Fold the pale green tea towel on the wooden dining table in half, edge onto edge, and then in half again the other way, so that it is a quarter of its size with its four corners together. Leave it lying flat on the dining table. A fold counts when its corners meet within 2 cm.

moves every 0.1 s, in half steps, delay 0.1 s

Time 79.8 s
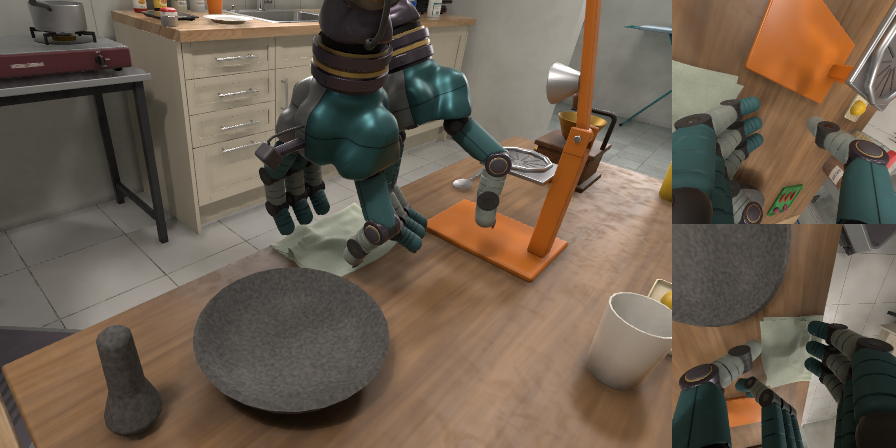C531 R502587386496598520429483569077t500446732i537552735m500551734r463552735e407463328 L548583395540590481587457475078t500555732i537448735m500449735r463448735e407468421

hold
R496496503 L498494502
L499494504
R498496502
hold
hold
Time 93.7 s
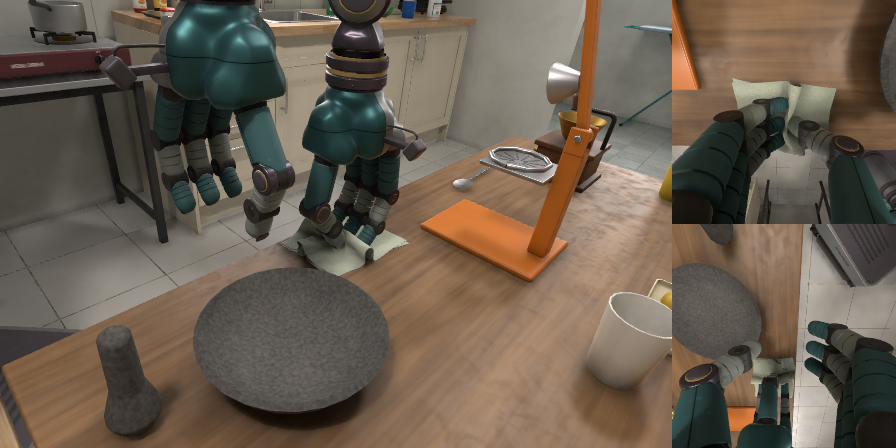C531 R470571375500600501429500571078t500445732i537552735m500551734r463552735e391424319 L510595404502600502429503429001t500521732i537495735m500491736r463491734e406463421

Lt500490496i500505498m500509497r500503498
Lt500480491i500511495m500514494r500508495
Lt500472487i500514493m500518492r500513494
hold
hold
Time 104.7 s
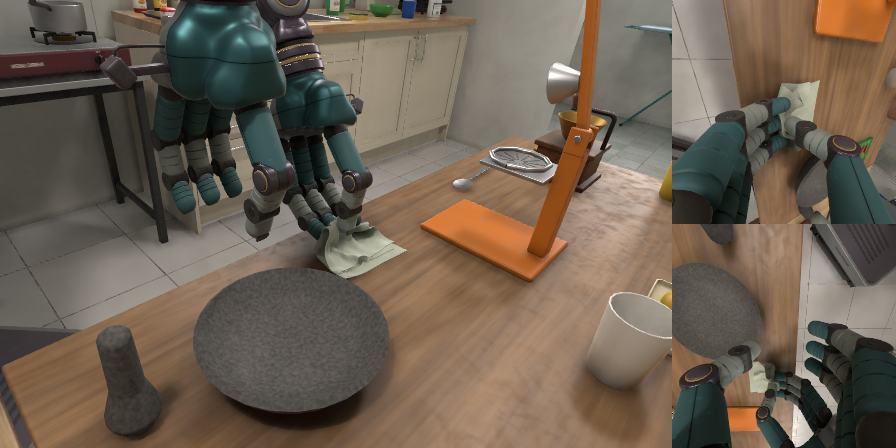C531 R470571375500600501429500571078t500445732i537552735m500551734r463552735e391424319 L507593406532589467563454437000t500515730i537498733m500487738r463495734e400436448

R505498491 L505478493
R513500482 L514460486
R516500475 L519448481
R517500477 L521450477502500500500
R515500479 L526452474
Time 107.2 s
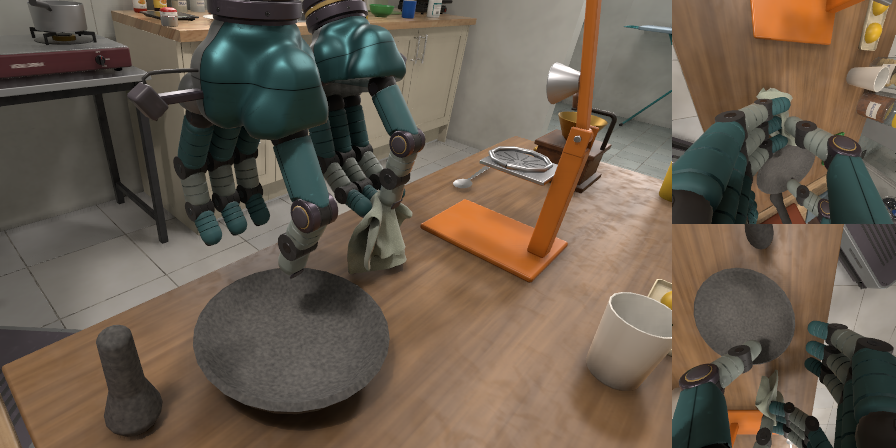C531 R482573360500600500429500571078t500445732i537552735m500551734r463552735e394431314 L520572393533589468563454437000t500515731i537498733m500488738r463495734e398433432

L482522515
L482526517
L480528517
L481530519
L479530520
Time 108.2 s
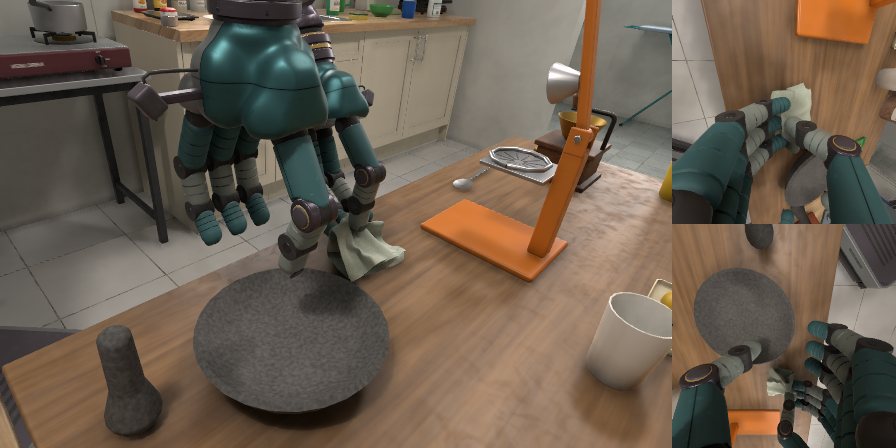C531 R482573360500600500429500571078t500445732i537552735m500551734r463552735e394431314 L510589403533589468563454437000t500515731i537498733m500488738r463495734e400435442

L480518517
L490508512
L494502503
hold
hold
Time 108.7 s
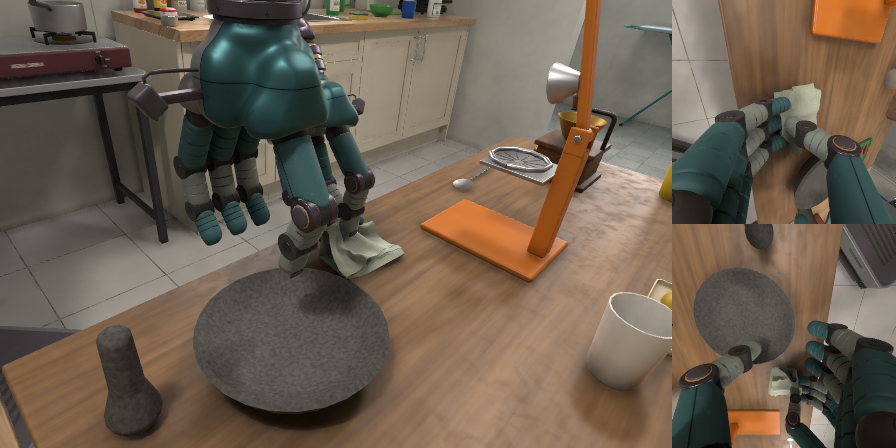C531 R482573360500600500429500571078t500445732i537552735m500551734r463552735e394431314 L508593406533589467563454437000t500515731i537498733m500488738r463495734e400436446

hold
L498488500500500502500
L498482500503500504500t500507501i500489502m500500497r500490501
L496480503507500505500t500524502i500473502m500483498r500480501
L494484501507500507500t500531501i500455501m500461498r500459501
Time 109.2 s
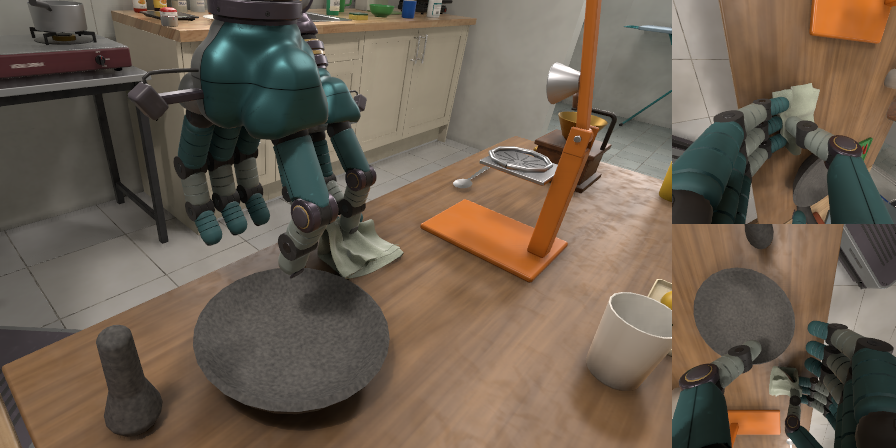C531 R482573360500600500429500571078t500445732i537552735m500551734r463552735e394431314 L507591406531590469564456437003t500519731i537493734m500488736r463490734e400436444

L496486503509500507500t500532500m500466499r500468500
L497490505509500509500i500475500m500478499r500477500
L494492503510500511500i500489499m500490499r500487499
L496492503511500508500m500495500r500492500
L496488503511500506500
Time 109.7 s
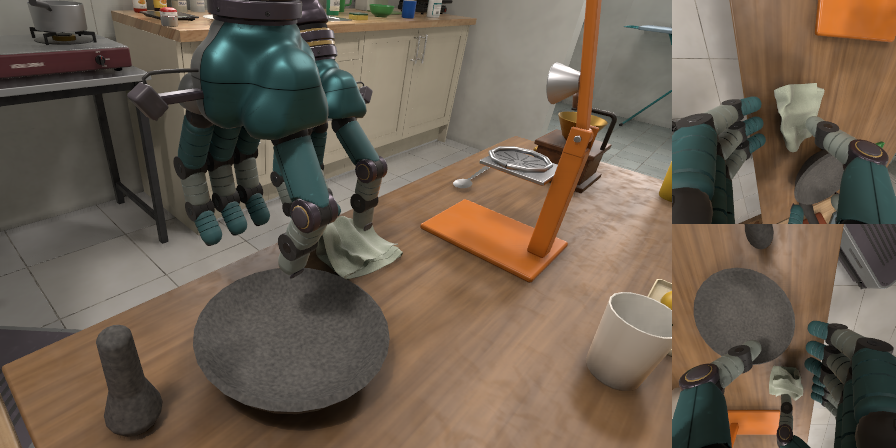C531 R482573360500600500429500571078t500445732i537552735m500551734r463552735e394431314 L506589407524594475567466434076t500554732i537449735m500450735r463451734e399435434

L494482503509500507500
L499470506
L505458503505500503500
L520446501
L535438490
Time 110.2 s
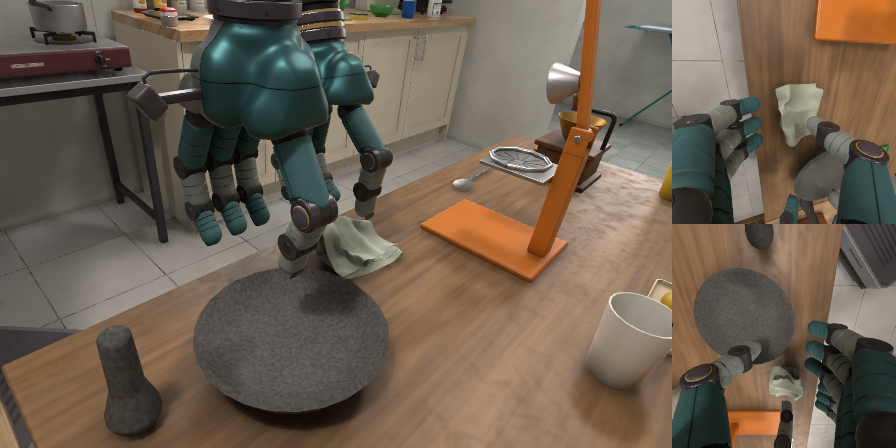C531 R482573360500600500429500571078t500445732i537552735m500551734r463552735e394431314 L507582408519596481568473432078t500555732i537448734m500448735r463448735e398434427

L552442484
L559454477
L553472474
L539486478
L520494487
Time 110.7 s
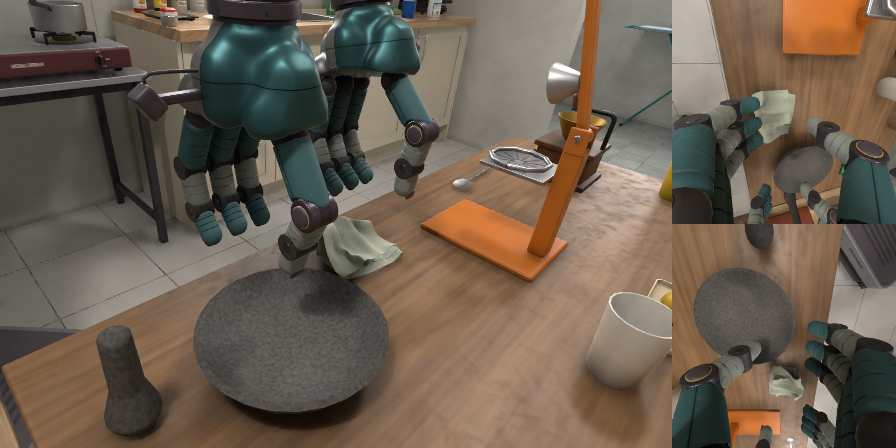C531 R482573360500600500429500571078t500445732i537552735m500551734r463552735e394431314 L520570403518597482569475432078t500555732i537448734m500448735r463448735e400441423

hold
hold
hold
R507498509 L507498505501500496500
R517498518498500498500 L516502512503498491500
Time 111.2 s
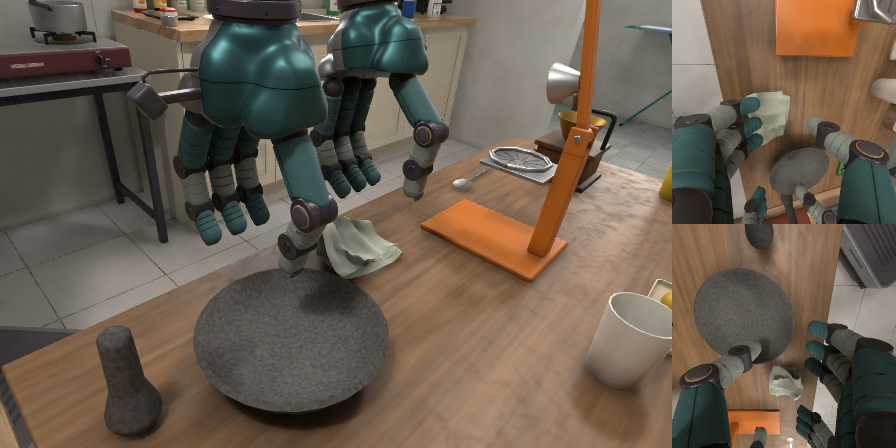C531 R482573360500600500429500571078t500445732i537552735m500551734r463552735e394431314 L522570401519596481568474432078t500555732i537448734m500448735r463448735e401444422

R522500525495500497500 L523508517504498489500
R526500526495500495500 L523512519506498487500
R529502530495500493500 L525516518508498485500
R531502530495500493500 L527522518510498484500
R529504530495500493500 L527526520508498487500
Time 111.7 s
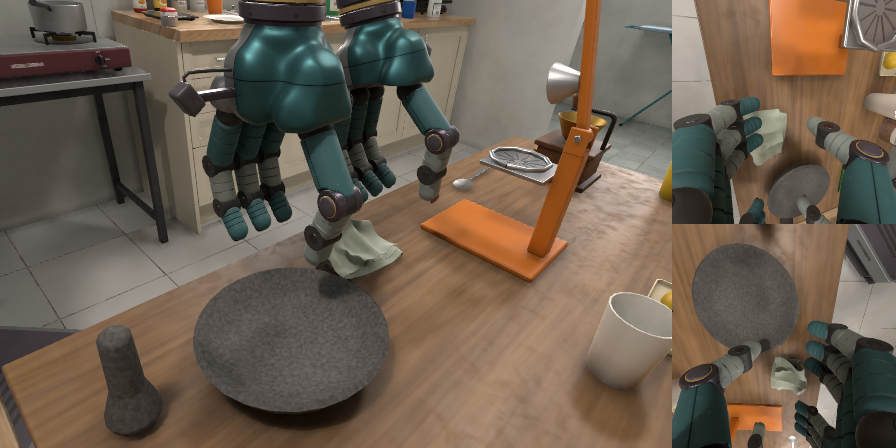C531 R490574366503600496429505571078t500445732i537552735m500551734r463552735e397435322 L530574406530595487566470431078t500555732i537448734m500448735r463448735e401445421

R526506526495500493500 L527528518508496487500
R524504523 L523524519506498489500
R519502519497500496500 L516520512
L507510509501498496500
R501498506
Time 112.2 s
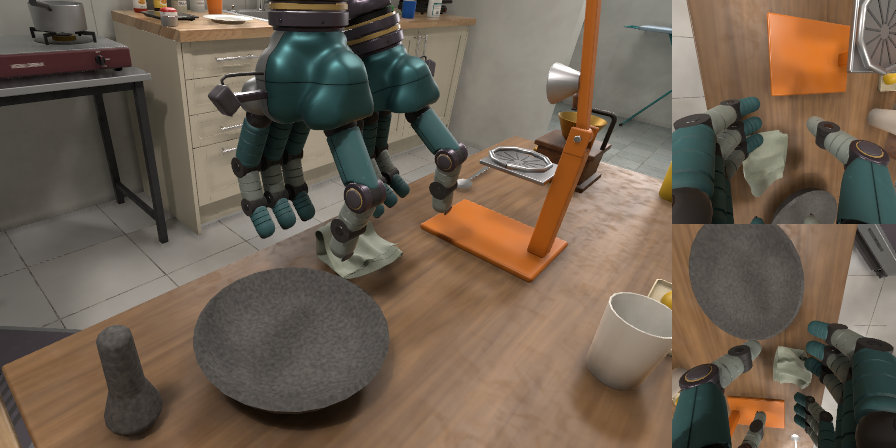C531 R497576373506600493430509571078t500445732i537552735m500551734r463552735e401440330 L537582410537593492565468430078t500555732i537448734m500448735r463448735e403451419

hold
R496494501 L498494500
R498496502
R504500514506500501500 L497498507499502504500
R511502531513498504500 L496498513495502509500
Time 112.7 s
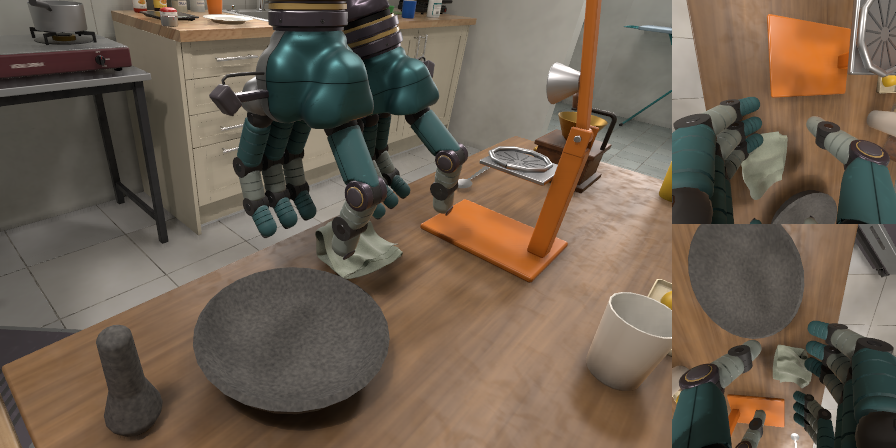C531 R497576373507600493430510571078t500445732i537552735m500551734r463552735e401440331 L537582410538592492565468431078t500555732i537448734m500448735r463448735e403451419

R517504542515498506500 L495498519492502513500
R518508550519500507500 L493502521488502516500
R519514556521500507500 L493502521488504516500
R521518555523500506500 L493504521488504514500
R521522555523500505500 L493504517490502512500
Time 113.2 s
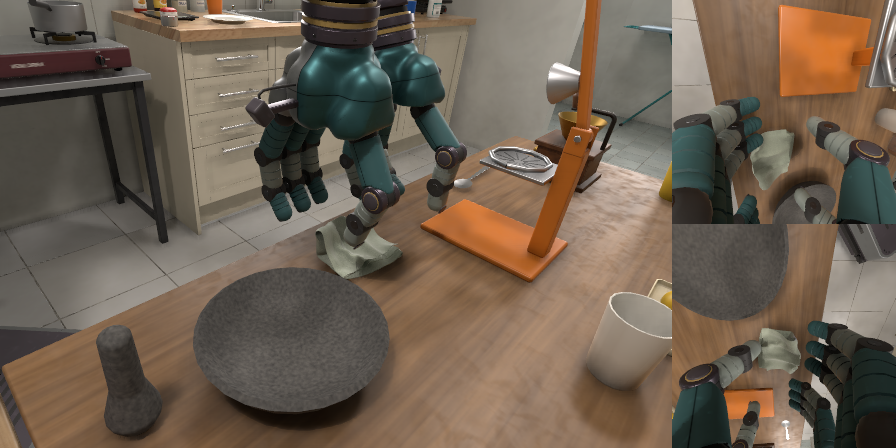C531 R501579385500600508429495570078t500445732i537552735m500551734r463552735e405452332 L536583415526596486567472432078t500555732i537448734m500448735r463448735e407461428

R520522551521500505500 L492504515493502507500
R515520546514500502500 L493500509
R512520537508502499500 L495498505498500500500
R505524521504502497500
R501530508502500498500
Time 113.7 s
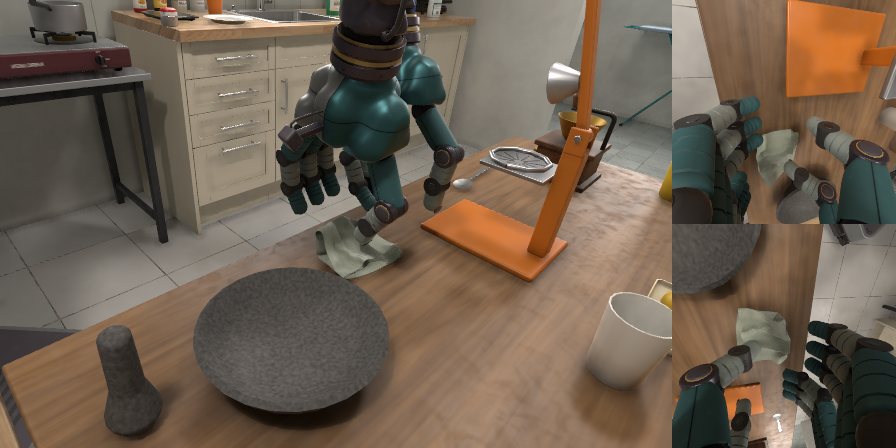C531 R506585399495597523430480568078t500445732i537552735m500551734r463552735e409470339 L535584417520596481568472432078t500555732i537448734m500448735r463448735e409470434

R498530500 L496496499
R498522498
R496512499
R498504498
R498500498 L494496501
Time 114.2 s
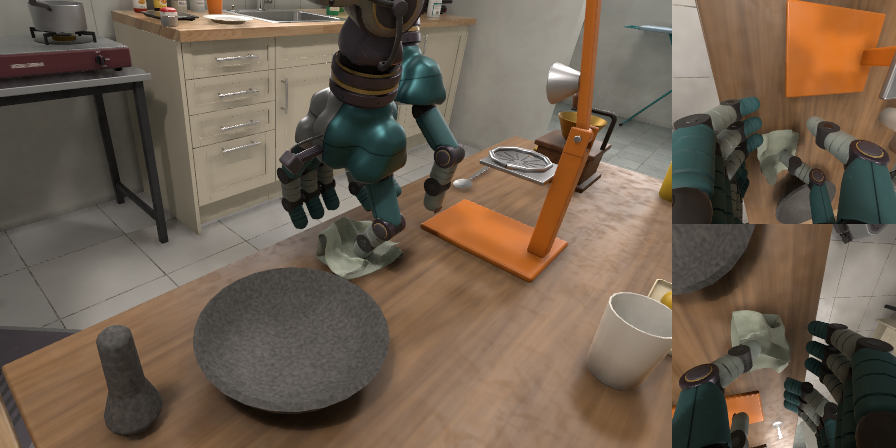C531 R507593400495597524430480568078t500445732i537552735m500551734r463552735e410475341 L535584417520596481568472432078t500555732i537448734m500448735r463448735e409470434

Rt500501499
hold
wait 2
R496496501
L494496499
R494496499 L492494499
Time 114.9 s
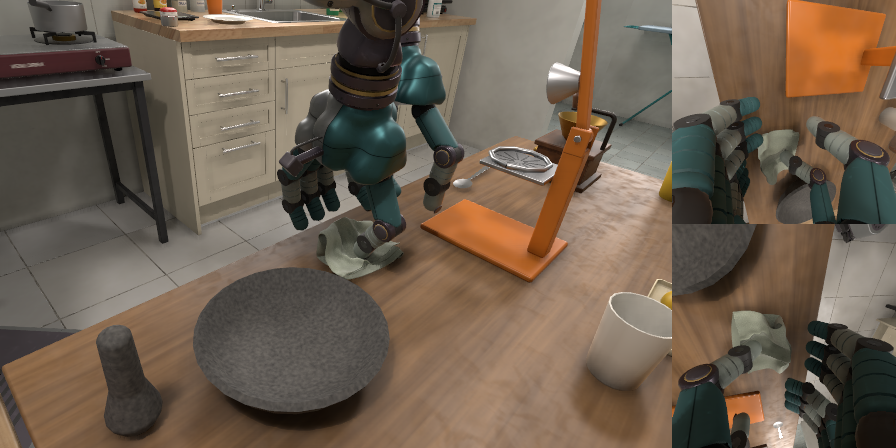C531 R507593399496597523430480568077t500446731i537552735m500551734r463552735e410475340 L535584417520596481568472432078t500555732i537448734m500448735r463448735e409470434

hold
Rt500499501
hold
hold
hold
R498500498
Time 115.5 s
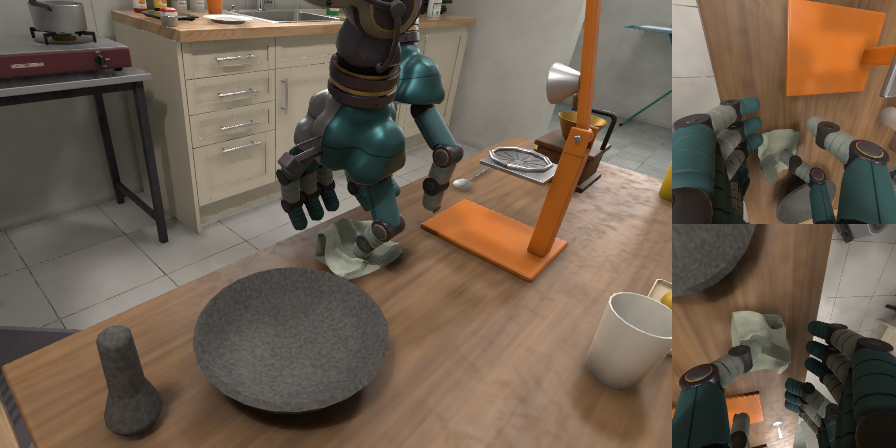C531 R507593399496597524430480568078t500445732i537552735m500551734r463552735e410474340 L535584417520596481568472432078t500555732i537448734m500448735r463448735e409469433

R498502498
R491502497 L491498497500500502500
R483502497t500499500 L489498494502500502500
R479502495 L487498492502500502500
R475500494 L484494490505500503500
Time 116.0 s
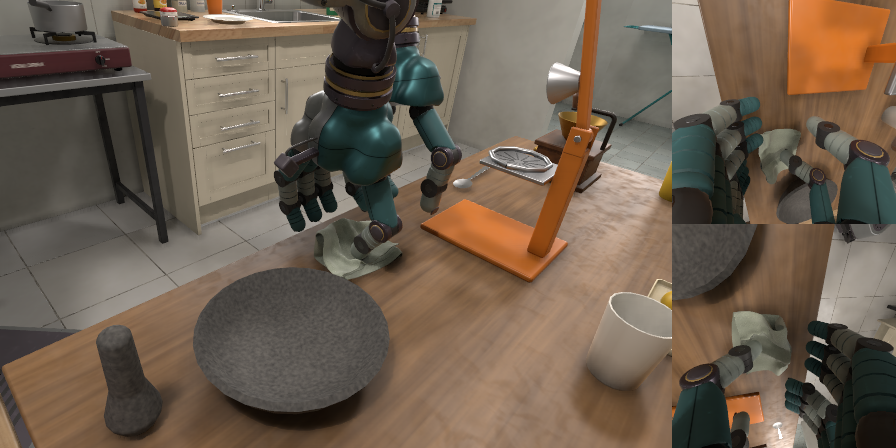C531 R505593399497597523429481568077t500446732i537552735m500551734r463552735e410473338 L533584416519596481568473432078t500555732i537448734m500448735r463448735e409469433

R475500494t500499500 L482496491505500505500
R473500494 L484498486505500503500
R475500496t500498500e500510484 L482500489505500503500
R475500496 L484498490503500504500
R477500495 L485498492503500504500
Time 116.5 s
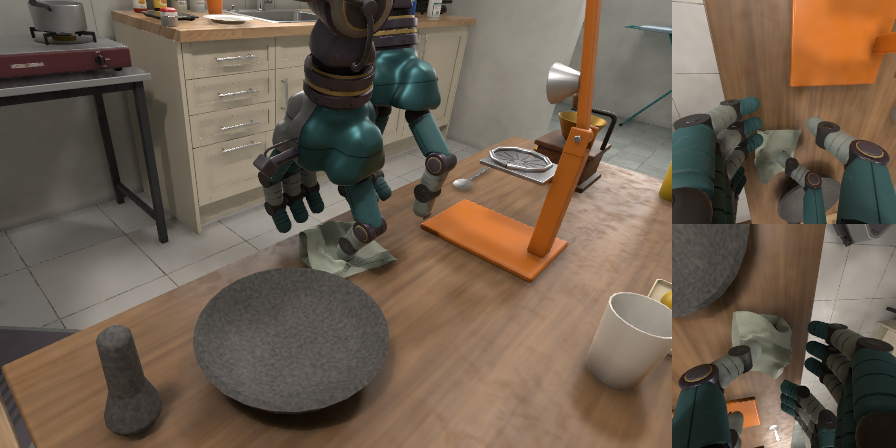C531 R500593398497597523429482568078t500446732i537552735m500551734r463552735e408467332 L530584414516598485569478431078t500555732i537448734m500448735r463448735e408468429

R481500497 L487498494
R486500498
hold
hold
Rt500500501
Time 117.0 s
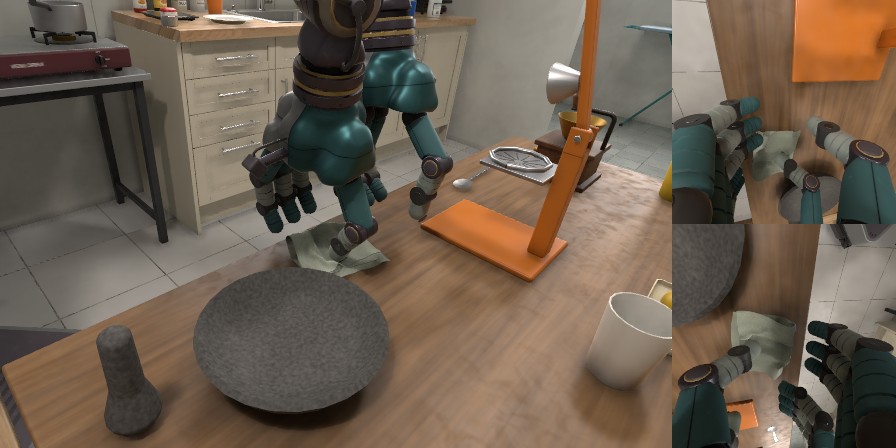C531 R497593397497597523429481568078t500445732i537552735m500551734r463552735e408464329 L528585413514598486570480431078t500555732i537448734m500448735r463448735e408467427

Rt500500501
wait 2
R496494499
R496486501t500500499
R496478501
R494472499502498500500 L496496499
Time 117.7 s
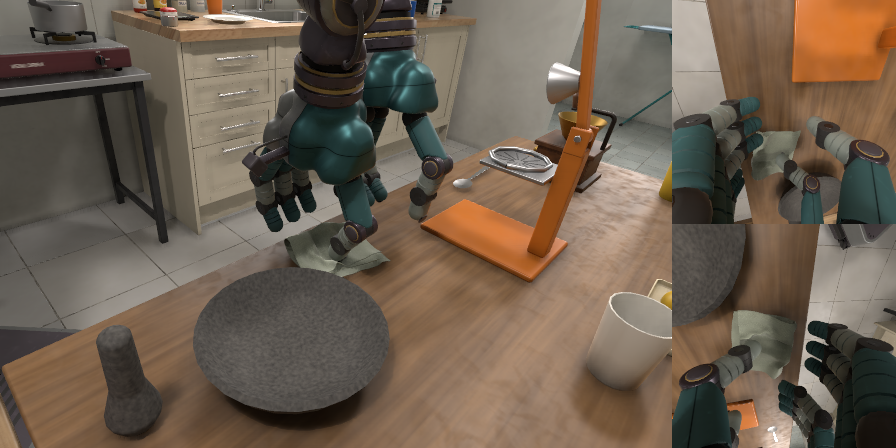C531 R497592397496597523429481568078t500445732i537552735m500551734r463552735e408464329 L528585413514598486570480431078t500555732i537448734m500448735r463448735e408467428

R488478490504488497500 L499496492499504496500
R484490478508478497500 L502494486501510492500
R485494470510474496500 L505492479500514490500
R485494468510474496500t500500501 L506490475500514488500
R483494470508472497500 L508490474498516486500
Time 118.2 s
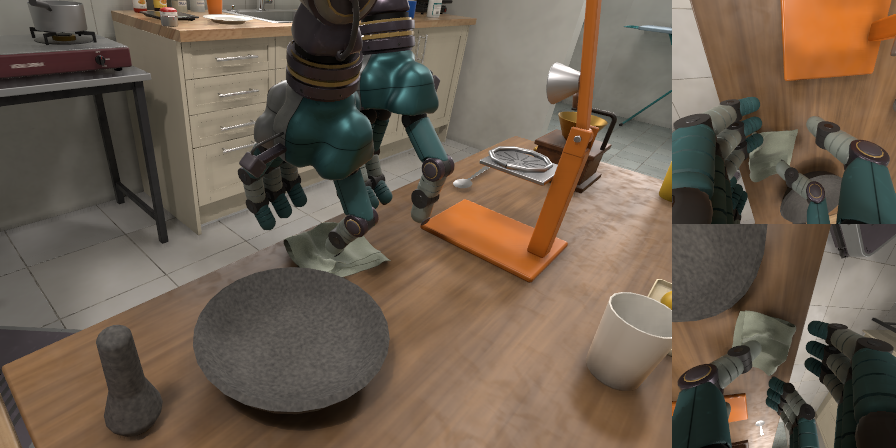C531 R494589393495596527420480557078t500445731i537552735m500551734r463552735e406461322 L530585410518597485564477426078t500555732i537448734m500448735r463448735e407464426

R482496473508472497500 L508488474498516484500
R486496474510474496500 L508488476498516486500
R486498474508476497500 L506486475500514488500
R489508481506486497500 L507488479498510490500
R491518493502496500500 L505488483499506494500
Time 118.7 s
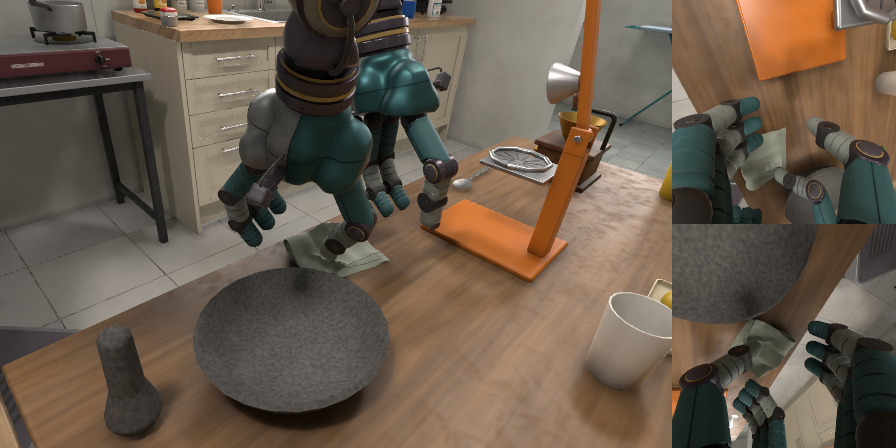C531 R490588386492594532408481533078t500445732i537552735m500551734r463552735e404464311 L533583402527594481548469418078t500555732i537448734m500448735r463448735e406457425

R494520499 L501492496
R498514502
R500508500
R498504500
hold
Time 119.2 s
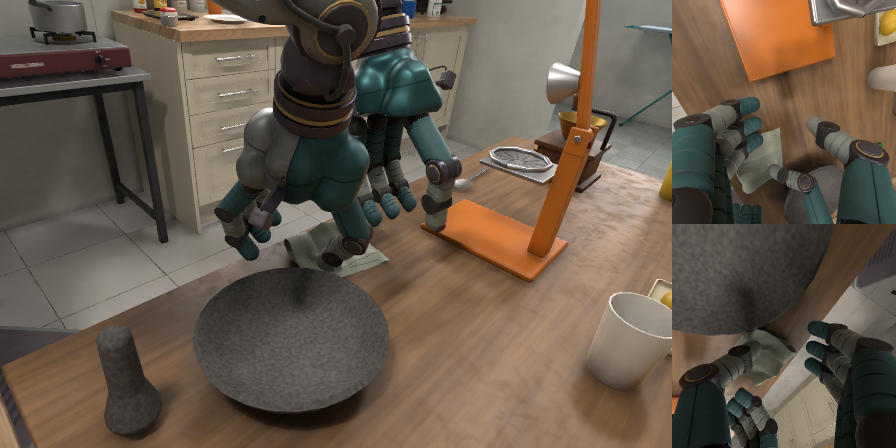C531 R490593385491594533407480531077t500446732i537552735m500551734r463552735e404467310 L534582400529594480545468417078t500555732i537448734m500448735r463448735e406456425

Rt500499500 L498496500
hold
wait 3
L498496502
Rt500498500
L498498502
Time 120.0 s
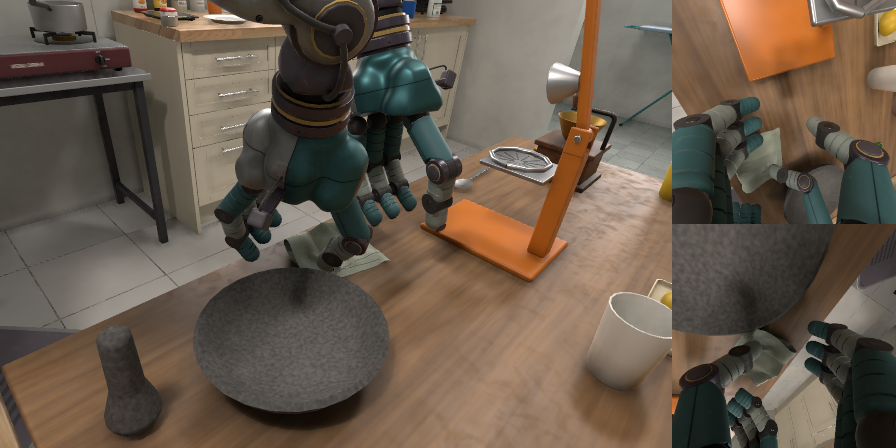C531 R490593385492594532407481531077t500446732i537552735m500551734r463552735e404466310 L534582400529594480546468417078t500555732i537448734m500448735r463448735e406457425

hold
L498496502
hold
R498502500 L499498492498500500500
R500504500t500498500 L500506476497502505500
R500504500 L502514461497502507500
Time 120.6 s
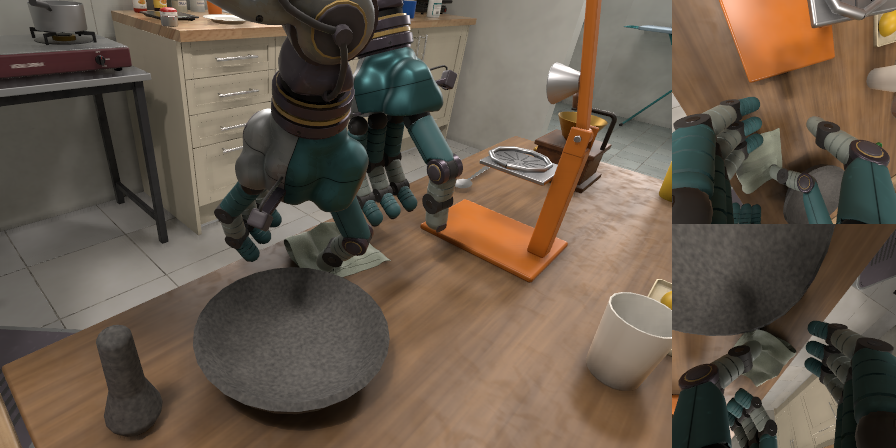C531 R490593385492594533407481531077t500446732i537552735m500551734r463552735e404467310 L535582399529594479546468417078t500555732i537448734m500448735r463448735e406458425

Rt500497501 L499518454
L497518454
Rt500495501 L494518460
Rt500495501 L494518475
L494516489
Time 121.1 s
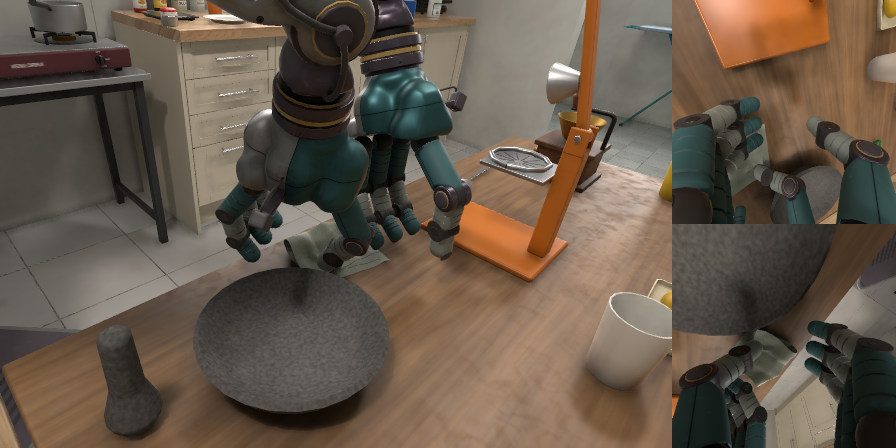C531 R490594385492594532407481531076t500447731i537552735m500551734r463552735e404467310 L535586389525594478546469417078t500555732i537448734m500448735r463448735e407469420

L496512499
Rt500494502 L496508503
L496502503
hold
Rt500494501
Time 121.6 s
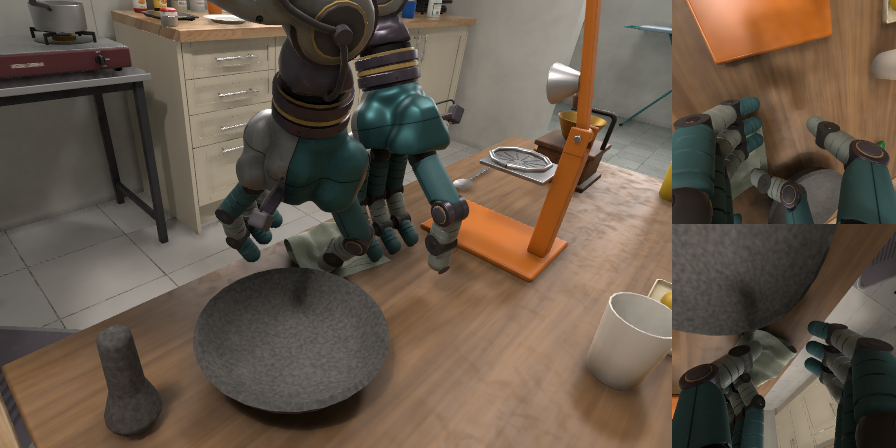C531 R490593385492594532407481531077t500446732i537552735m500551734r463552735e404467310 L535590387525594478546468417078t500555732i537448734m500448735r463449734e407471419

hold
L498500500
hold
hold
L501500504
L503500508
